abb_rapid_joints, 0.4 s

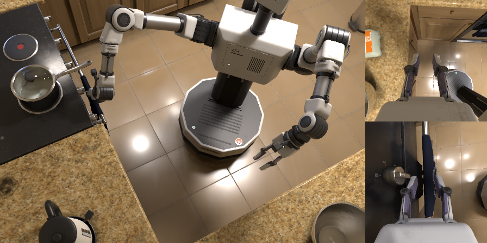R joints 138 52 96 -86 -71 -18, 417 -650 832, -30 -51 -81, -69 70 -18, 41. L joints 158 -3 82 36 -52 -60, 646 126 1194, 44 -44 -79, -71 -71 0, 30. Torso joints 561. Camera 1111 -107 2317, -42 -6 -91, -29 95 8
T_ROB_R: MoveAbsJ [137.6,51.5,96.5,-86.1,-70.5,-17.6], vmax, fine, tool0;
T_ROB_R: g_MoveTo 40.8;
T_ROB_L: MoveAbsJ [158.4,-3.2,81.9,36.4,-52.2,-59.6], vmax, fine, tool0;
T_ROB_L: g_MoveTo 29.7;
Set_torso [560.9];

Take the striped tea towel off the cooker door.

T_ROB_R: MoveAbsJ [134.2,50.4,95.4,-86.2,-69.3,-16.5], vmax, fine, tool0;
T_ROB_R: g_MoveTo 36.0;
T_ROB_L: MoveAbsJ [158.3,-3.3,81.7,36.4,-52.2,-59.5], vmax, fine, tool0;
